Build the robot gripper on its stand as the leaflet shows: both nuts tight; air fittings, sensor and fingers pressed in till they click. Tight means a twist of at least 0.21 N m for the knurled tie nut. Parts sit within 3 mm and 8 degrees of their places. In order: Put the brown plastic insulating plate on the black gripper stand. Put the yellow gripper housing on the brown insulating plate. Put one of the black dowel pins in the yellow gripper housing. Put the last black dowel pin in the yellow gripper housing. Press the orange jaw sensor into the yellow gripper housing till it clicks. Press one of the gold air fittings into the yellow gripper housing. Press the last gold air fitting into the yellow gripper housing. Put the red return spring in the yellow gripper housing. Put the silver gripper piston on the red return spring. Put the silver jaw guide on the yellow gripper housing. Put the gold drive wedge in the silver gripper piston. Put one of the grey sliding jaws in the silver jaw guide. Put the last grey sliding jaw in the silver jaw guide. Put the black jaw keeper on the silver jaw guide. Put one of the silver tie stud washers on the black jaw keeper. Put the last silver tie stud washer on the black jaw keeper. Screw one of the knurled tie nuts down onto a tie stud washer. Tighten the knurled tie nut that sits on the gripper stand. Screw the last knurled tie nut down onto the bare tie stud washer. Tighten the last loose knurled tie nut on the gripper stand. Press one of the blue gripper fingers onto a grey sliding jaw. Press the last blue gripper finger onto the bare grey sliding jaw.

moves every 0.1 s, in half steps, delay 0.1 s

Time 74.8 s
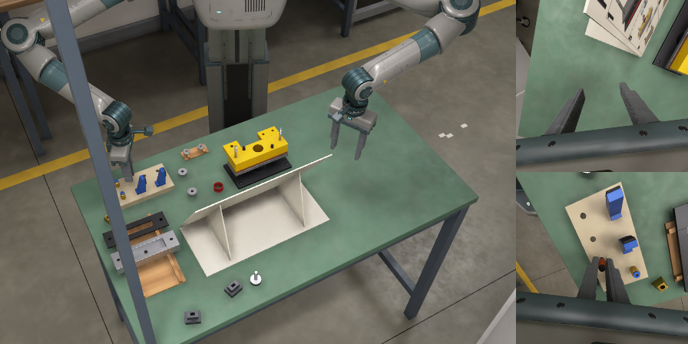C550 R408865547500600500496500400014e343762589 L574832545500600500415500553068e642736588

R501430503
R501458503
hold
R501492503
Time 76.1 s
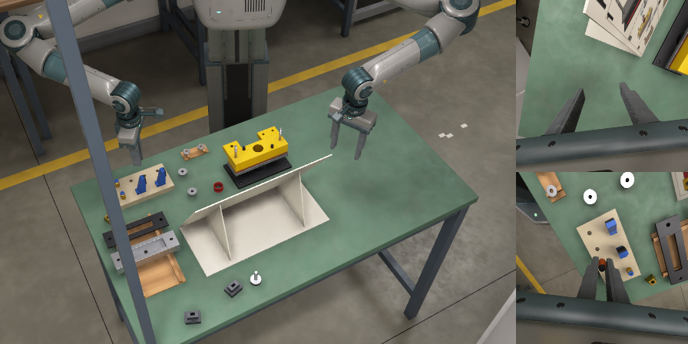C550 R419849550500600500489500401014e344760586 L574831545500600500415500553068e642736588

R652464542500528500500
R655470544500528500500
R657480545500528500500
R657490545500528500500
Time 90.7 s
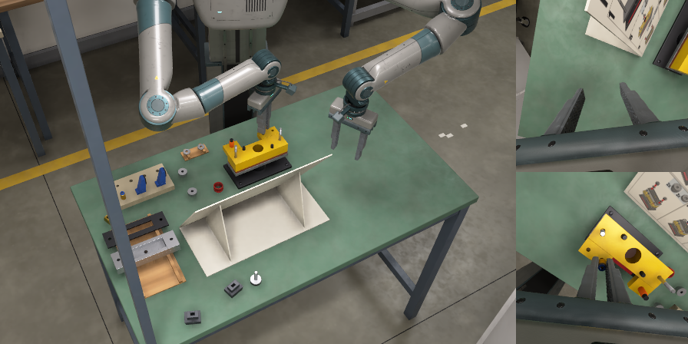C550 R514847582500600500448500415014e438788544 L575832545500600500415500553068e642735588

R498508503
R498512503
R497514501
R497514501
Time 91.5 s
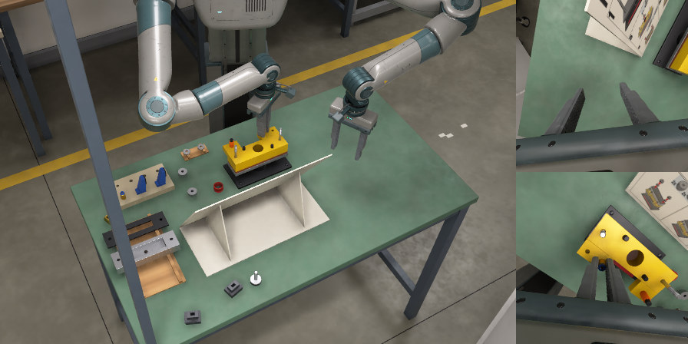C550 R514851582500600500448500414015e438790545 L574832545500600500415500553068e642735588

hold
hold
R499504502
R499500502
R499496502
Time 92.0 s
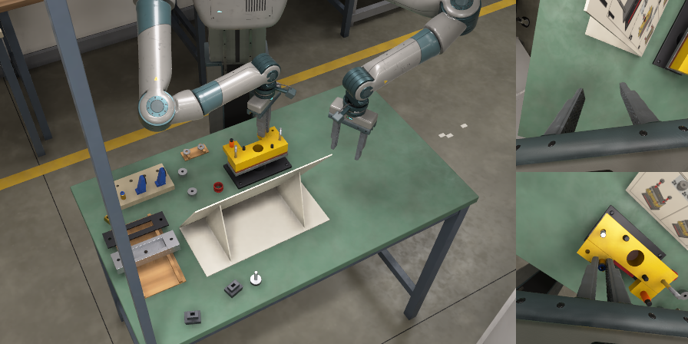C550 R514851582500600500448500414014e438790546 L574832545500600500415500553068e642736588

R499494502
hold
hold
R499494502498500499515
R499494502498500499511
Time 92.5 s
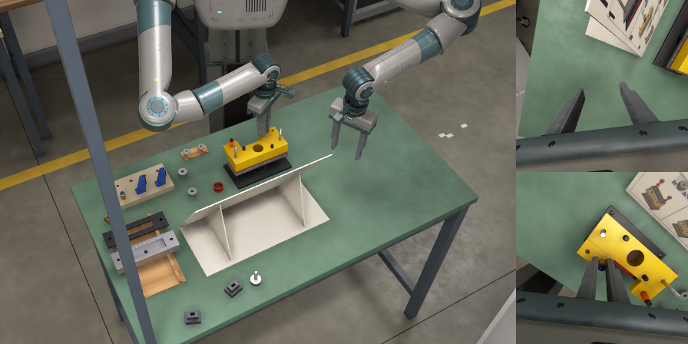C550 R514851582500600500448500414014e438790545 L575832545500600500415500553068e642736588

hold
hold
R496496502
R496484502
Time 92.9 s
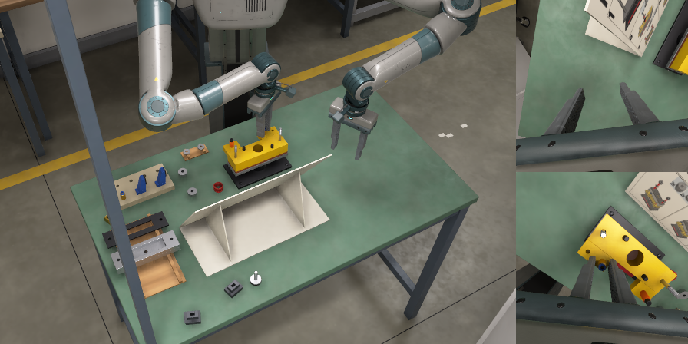C550 R514850582501600499448500414025e438790545 L575832545500600500415500553068e642735588

R495466501
R482440494500498500500e495446469
R463422485500496500500e477416456
R425438465500490500500e427414459
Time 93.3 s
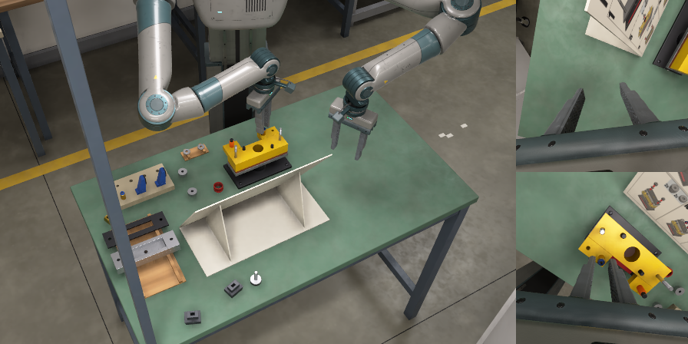C550 R513844581501600499449500414025e438787544 L575832545500600500415500553068e642736588

R388466449502486501500
R362492439502482501500
R351502434502480501510
R349508433500480500500
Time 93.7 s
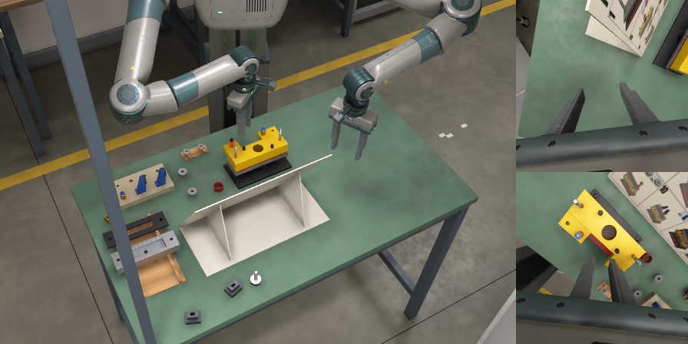C550 R495838573501600500456500410025e421775539 L575832545500600500415500553068e642736588

R350510431500480500500e317448545
R352514432499480502500e323446555
R353514431499480502500e333444566
R352516432499480502500e348448575
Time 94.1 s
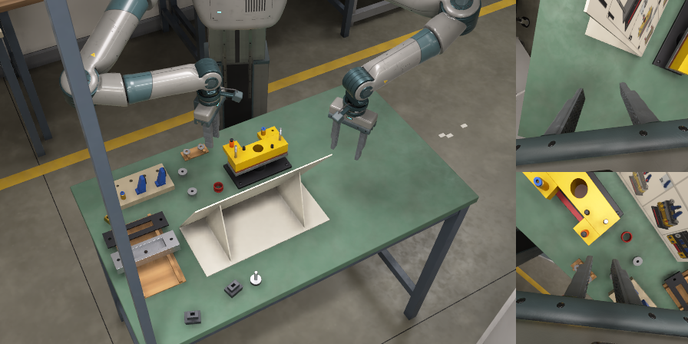C550 R471840561501600500467500406035e391767545 L574832545500600500415500553068e642735588

R350516431500480500500
R350516431500480500500
R350516431500480500500
R352516432499480502500
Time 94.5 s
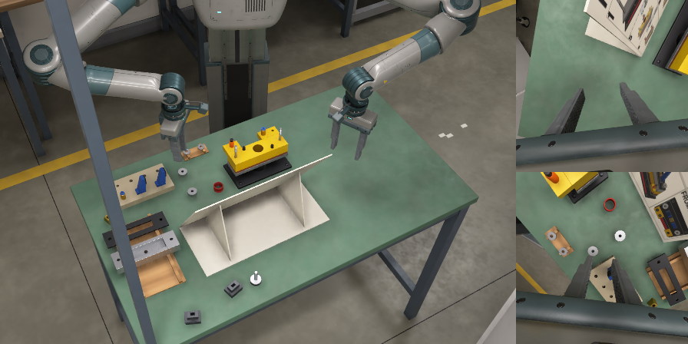C550 R446843549501600500478500403035e366759558 L574832545500600500415500553068e642736588

R352516432499480502500e417460581
R353518431497480501500e434464572
R358526434497480501500
R378550443497484501500
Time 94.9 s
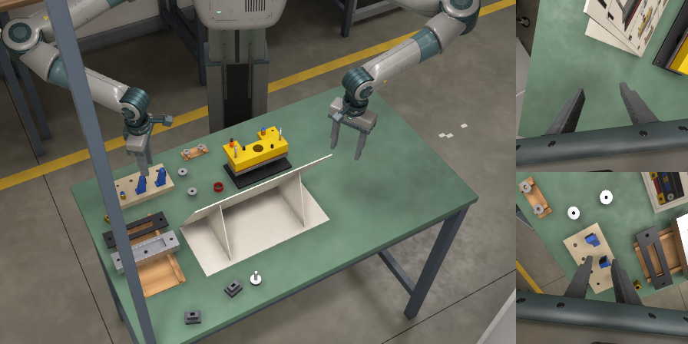C550 R422847537501600500489500401035e351753572 L574831545500600499415500553068e642735588

R403572456500488500500
R434574470500492500500
R460558481499494502500
R479534492
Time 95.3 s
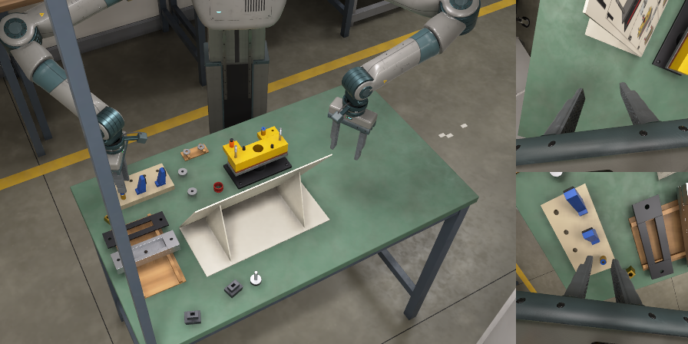C550 R406857530501600501496501400035e346753579 L574831545500600500415500553068e642736588

R492514498
hold
hold
hold
hold
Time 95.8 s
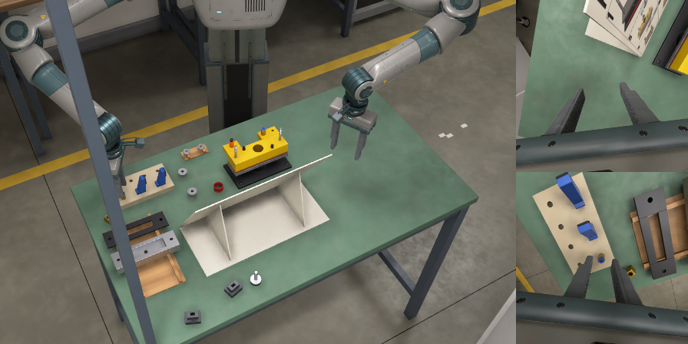C550 R405861529500600500497500400035e347755579 L574831545500600500415500553068e642736588

hold
hold
R503498502
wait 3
R500506504
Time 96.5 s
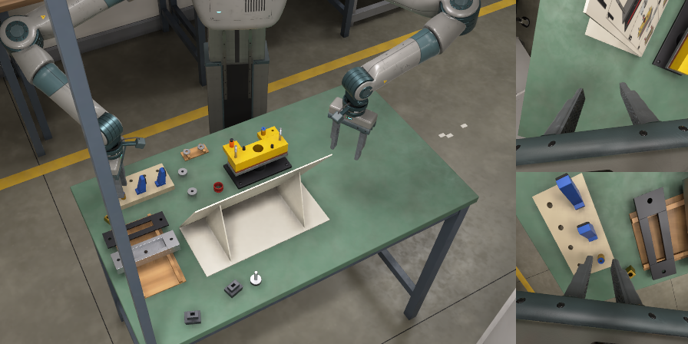C550 R405861529500600500497500400035e347755578 L574832545500600500415500553068e642736588

R500514504
R500526504
R498532503
R501534503
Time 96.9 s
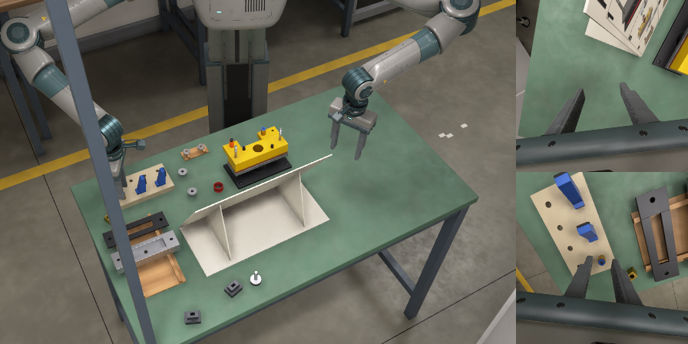C550 R405863530500600500497500400035e347756578 L574831545500600500415500553068e642736588

R501532503
R501522503
R499514502
R501506503
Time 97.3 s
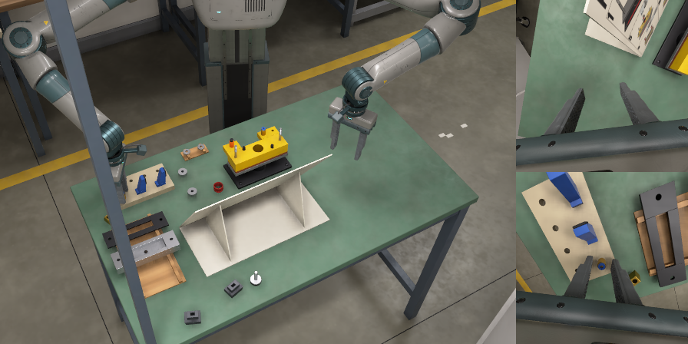C550 R405868530500600500497500400035e348758578 L574832545500600500415500553068e642736588

hold
hold
R501498503500500500464
hold
hold
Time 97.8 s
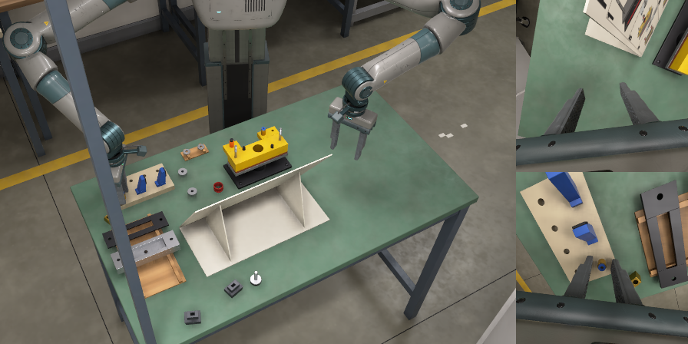C550 R405869530500600500497500400035e349759577 L574832545500600500415500553068e642736588

hold
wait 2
R499482502
R499464502
R501432503e487466506
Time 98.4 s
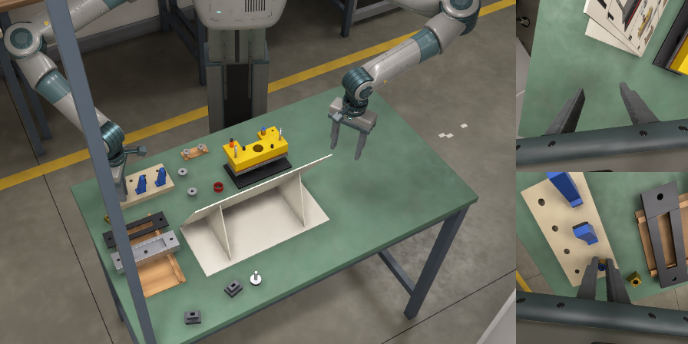C550 R405869530500600500497500400014e348759578 L574832545500600500415500553068e642736588

R501412503e483456509
R502412501
R501430503
R501458503
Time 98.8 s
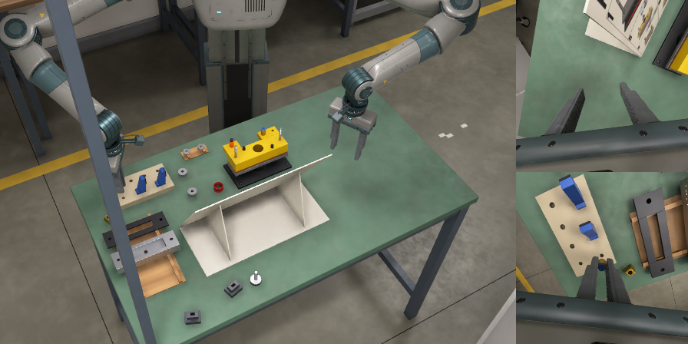C550 R405857530500600500497500400014e346753580 L574832545500600500415500553068e642736588

hold
hold
hold
hold
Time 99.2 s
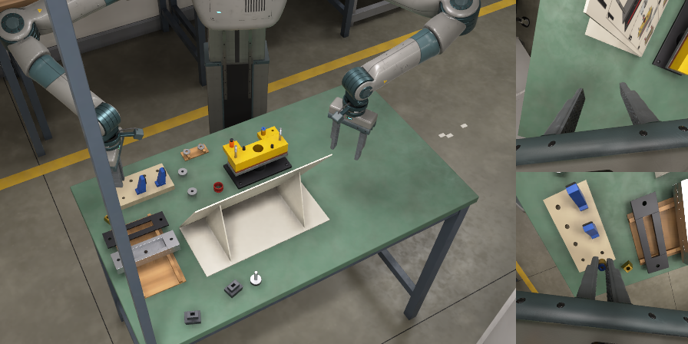C550 R405852530500600500497500400014e345751580 L574832545500600500415500553068e642736588

R514492508
R530486516500498500500
R561476530498496499500
R590468544500494500500
R618466559500492500500
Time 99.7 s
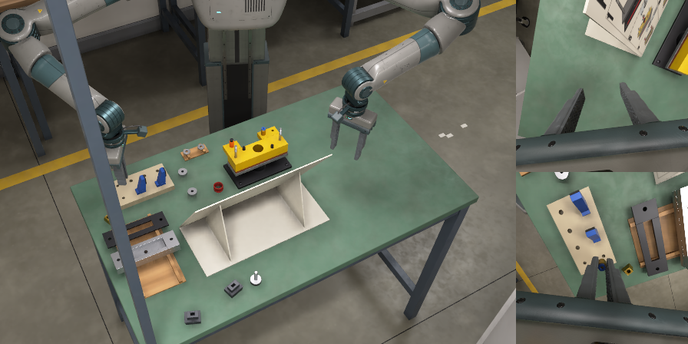C550 R407851531500600500497500400014e346751579 L574831545500600500415500553068e642736588

R637468568500490500500e555516431
R645472573500490500500e570520418
R647474574500490500500e587524410
R647474574500490500500e600530406
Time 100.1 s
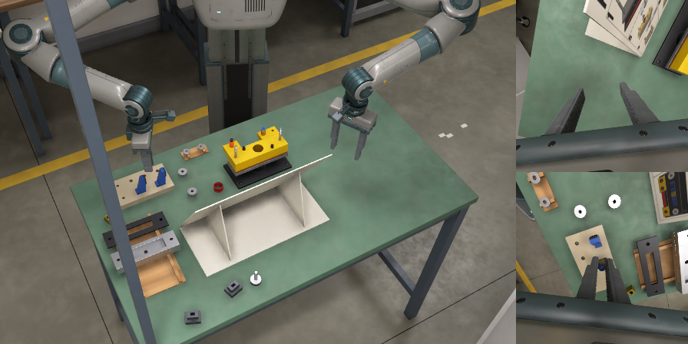C550 R430845541500600499503499400014e353753570 L574831545500600500415500553068e642736588

R647474574501490498500e612530406
R647474574501490498500
R647474574501490498500
R647474574500490500500
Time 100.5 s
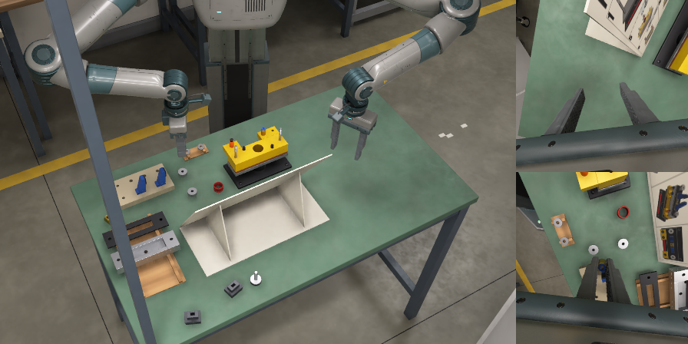C550 R454841553500600499508499400014e371758554 L574832545500600500415500553068e642735588

R647476574500490500500e668532421
R647476574500490500500e683528432
R646476575501490498500e683524446
R648480577501490498500e689524461
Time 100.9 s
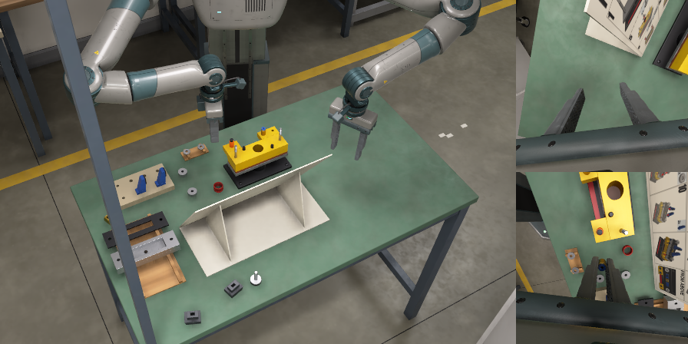C550 R478837565500600499514499401014e398764541 L574832545500600500415500553068e642736588

R646482575501490498500e689522476
R647486574500490500500e690522490
R642494573500492500500e679522504
R619526562499492497500e640534519
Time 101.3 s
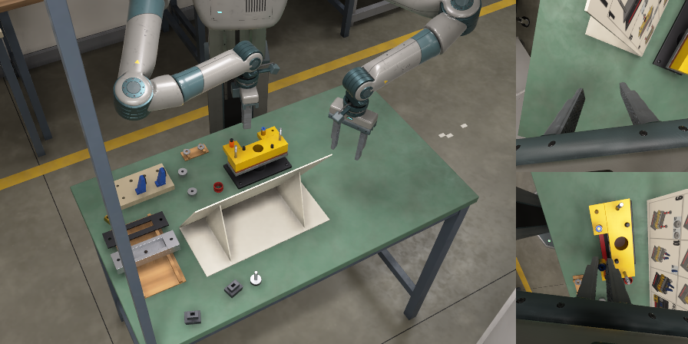C550 R503835577499600500519500402014e430768535 L575832545500600500415500553068e642736588

R588560548499494497500
R553572529
R526562515
R509538505
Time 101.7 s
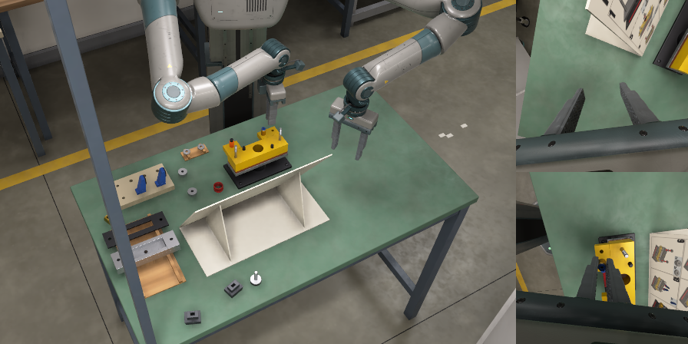C550 R520842585499600500523500403014e450774539 L575832545500600500415500553068e642735588

R502518504
hold
hold
hold
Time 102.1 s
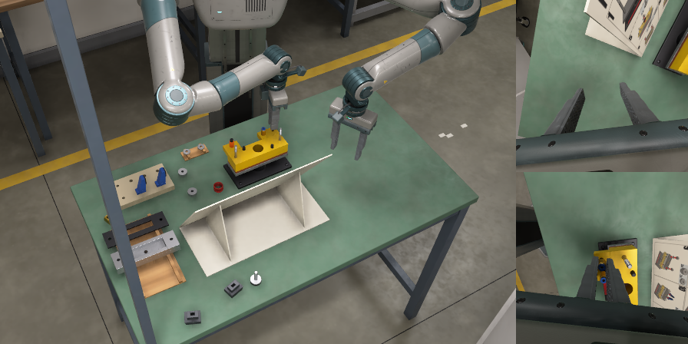C550 R522846586500600500523499403014e451777540 L574832545500600500415500553068e642735588

hold
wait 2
R495498501
hold
R495498501
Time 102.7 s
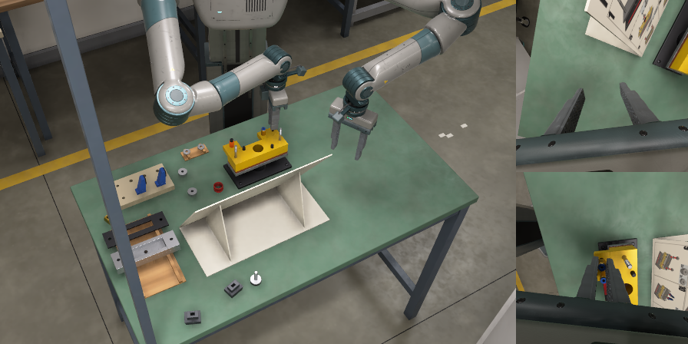C550 R522847586500600500523499403014e451777540 L575832545500600500415500553068e642735588

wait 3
R498500503
R498500503502500501500
R500504504
R499506502
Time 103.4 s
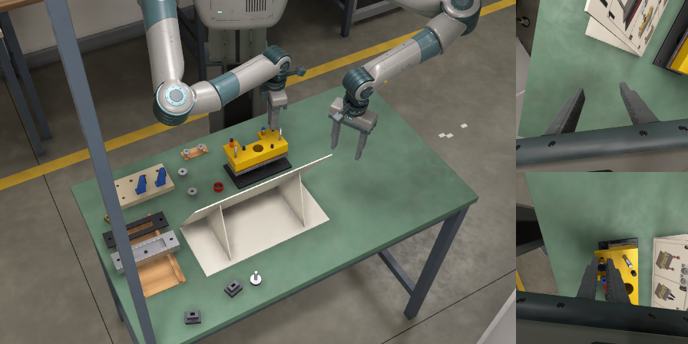C550 R521847586500600500523500403014e450777540 L575832545500600500415500553068e642735588

R499508502
R499508502
R498510503
R498514503
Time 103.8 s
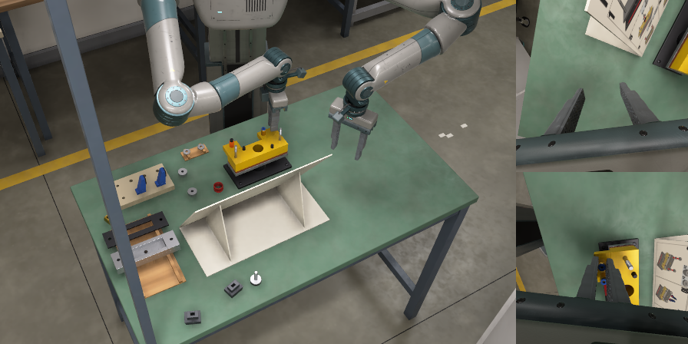C550 R521848586500600500523500403014e450778540 L575832545500600500415500553068e642735588

R498514503
R497514501
R497512501
R497510501
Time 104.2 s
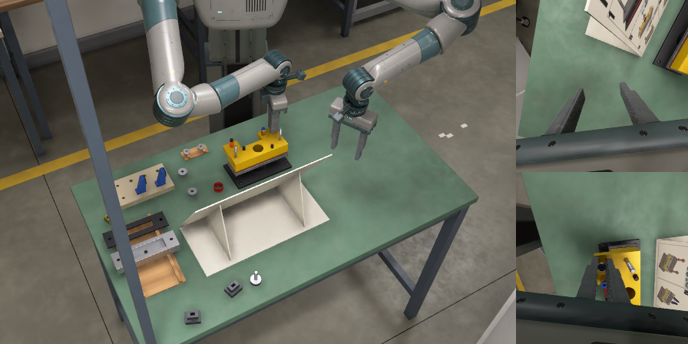C550 R521851586500600500523500403015e450780541 L575832545500600500415500553068e642735588

hold
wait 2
R497504501
R497502501
R497498501
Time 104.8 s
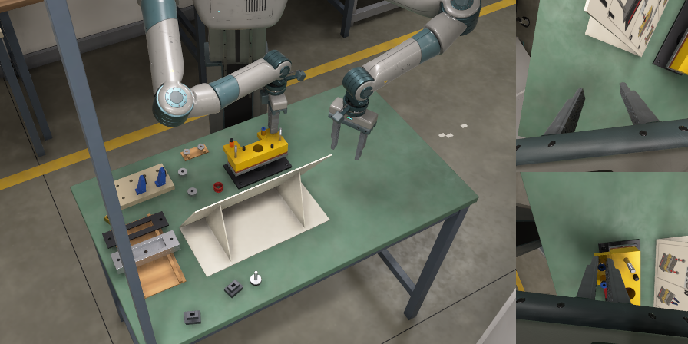C550 R521851586500600500523500403014e450780541 L574832545500600500415500553068e642736588

R497494501
hold
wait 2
R499494502498500499514
R499494502498500499511
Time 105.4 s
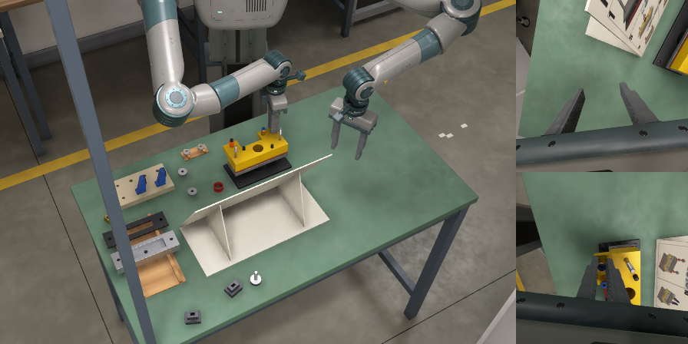C550 R521851586500600500523501403016e450780541 L575832545500600500415500553068e642735588

R498496503
hold
R496492502
R496478500
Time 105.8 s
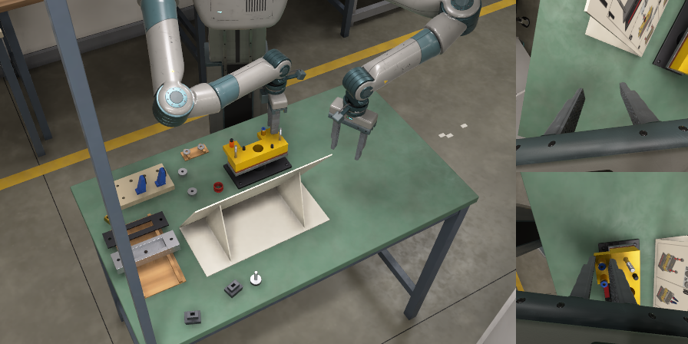C550 R521850586500600500523500403025e450779541 L575832545500600500415500553068e642735588

R487456490
R472430476
R449424453
R420432427
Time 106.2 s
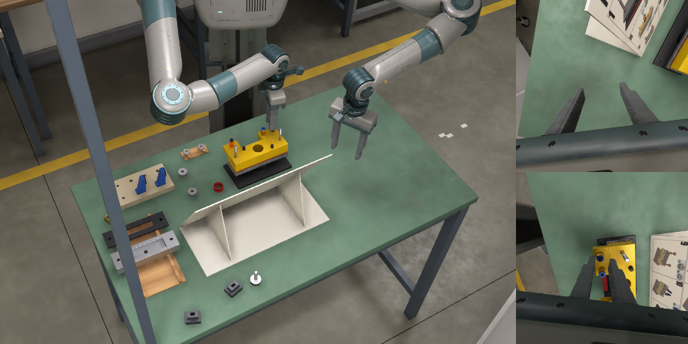C550 R519842584500600500523500403025e448776539 L575832545500600500415500553068e642735588

R399448407
R388456396
R385460392502500501524
R385464392
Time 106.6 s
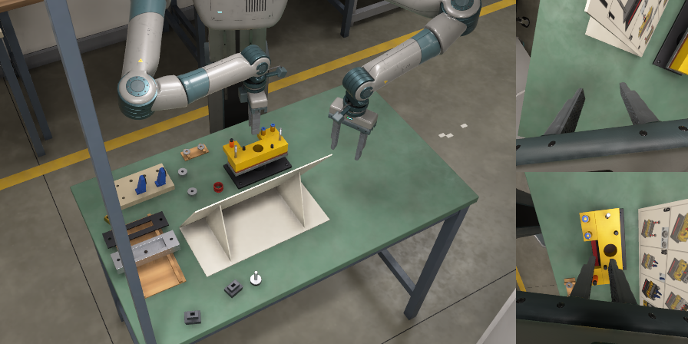C550 R506834571501600500523500403025e429766535 L574832545500600500415500553068e642735588

R396494401
R410544416
R428596434e418532532
R442630449
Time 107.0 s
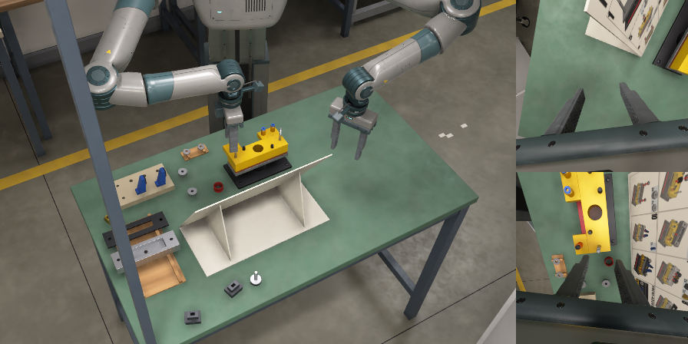C550 R489833553500600501523501403049e406760537 L574832545500600499415500553068e642735588

R455640459
R461636467
R469616474
R476586481
